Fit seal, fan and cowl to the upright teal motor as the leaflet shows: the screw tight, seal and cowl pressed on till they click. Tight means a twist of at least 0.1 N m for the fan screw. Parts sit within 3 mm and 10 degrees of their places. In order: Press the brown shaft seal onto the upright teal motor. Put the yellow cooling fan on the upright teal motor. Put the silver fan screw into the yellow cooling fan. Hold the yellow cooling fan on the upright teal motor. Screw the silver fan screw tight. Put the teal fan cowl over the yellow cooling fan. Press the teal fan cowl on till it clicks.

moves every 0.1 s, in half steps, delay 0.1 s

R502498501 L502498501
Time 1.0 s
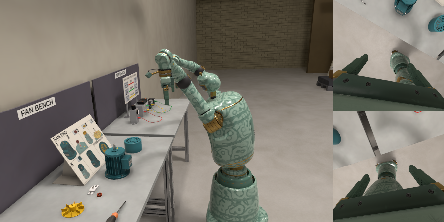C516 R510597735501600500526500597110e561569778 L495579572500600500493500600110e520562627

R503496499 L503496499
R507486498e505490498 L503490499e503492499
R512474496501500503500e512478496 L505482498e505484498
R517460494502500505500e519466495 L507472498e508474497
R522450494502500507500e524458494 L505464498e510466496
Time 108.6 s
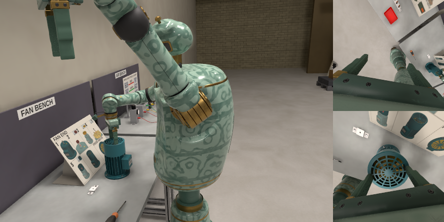C516 R421633579500600500455500589092e470582631 L454505367500600500452499588110e478489423

hold
R500518500
R500526500
R500526500
R500524500500500500500
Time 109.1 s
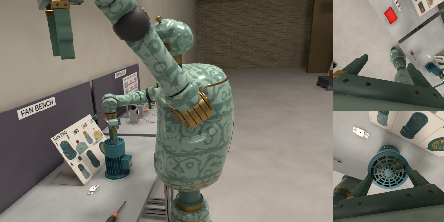C516 R421633579500600500455500589092e470582631 L455505367499600500452499588110e478489423

R500516500
R500506500
R500504500
hold
hold
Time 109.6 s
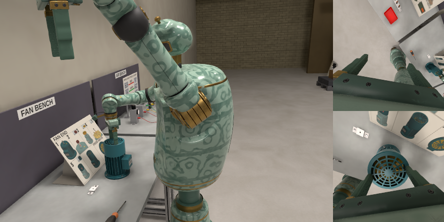C516 R421633579501600500455500589092e470582631 L454505367500600500452500588110e478489423

hold
R502478501
R507452503500500500512
R523428511
R539420520500498500506
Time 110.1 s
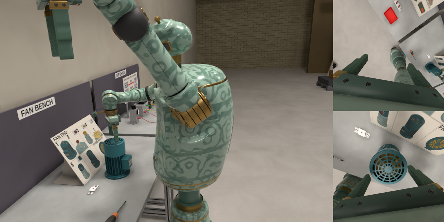C516 R422625580500600500455500589104e471577634 L454505367500600500452500588110e478489423

R543428521
R536444518500500500500
R520470510
hold
R502498501
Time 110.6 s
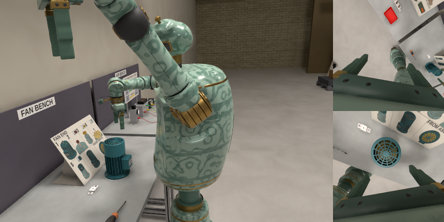C516 R429613583500600500454500589110e476563639 L454505367500600500452499588110e478489423

hold
hold
hold
hold
hold
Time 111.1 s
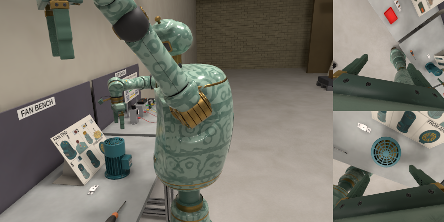C516 R430613584500600500454500589110e476563639 L454505367500600500452500588110e478489423

hold
hold
hold
hold
hold
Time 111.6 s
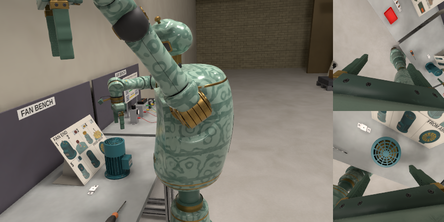C516 R430613584500600500454500589110e476563639 L454505367500600500452500588110e478489423

done
